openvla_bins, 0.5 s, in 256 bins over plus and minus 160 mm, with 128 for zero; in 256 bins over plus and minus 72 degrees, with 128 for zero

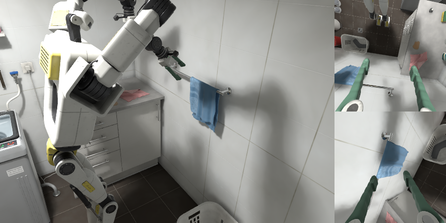R 75 -235 1428, 60 46 65, -28 89 -37, 81. L -232 -439 1555, -1 88 48, -54 -41 73, 124. Camera 1776, 1 -88 -48

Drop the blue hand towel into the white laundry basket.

170 158 169 89 115 57 167 128 128 128 128 128 128 255
